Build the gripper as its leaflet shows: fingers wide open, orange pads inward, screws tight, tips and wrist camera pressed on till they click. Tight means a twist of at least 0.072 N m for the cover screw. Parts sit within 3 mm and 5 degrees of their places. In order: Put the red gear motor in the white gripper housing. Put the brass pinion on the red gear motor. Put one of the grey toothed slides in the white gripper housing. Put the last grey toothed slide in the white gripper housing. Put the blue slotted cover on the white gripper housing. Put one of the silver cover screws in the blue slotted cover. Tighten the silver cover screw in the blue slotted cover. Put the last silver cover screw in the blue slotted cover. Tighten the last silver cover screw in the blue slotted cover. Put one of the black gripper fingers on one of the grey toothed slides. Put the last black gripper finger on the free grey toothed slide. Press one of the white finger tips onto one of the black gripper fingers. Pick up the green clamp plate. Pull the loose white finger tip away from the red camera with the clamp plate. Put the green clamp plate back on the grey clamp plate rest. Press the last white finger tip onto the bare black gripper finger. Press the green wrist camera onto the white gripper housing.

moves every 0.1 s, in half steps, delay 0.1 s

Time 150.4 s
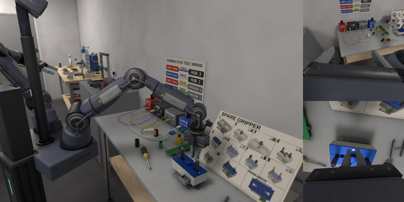C517 R553634450500600500575500434015e484542469 L334554589587544523522505403110e303515502

R498498501501392502500
R498498501502392499500
R500498500502390499500
R497498499500390500500
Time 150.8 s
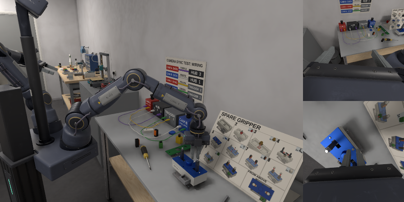C517 R553634450500600500600500506015e484542464 L334554589587544523522505403110e303515502

R497498499500390500500
R498498501500392500500
R498498501500392500500
R498498501501390502500
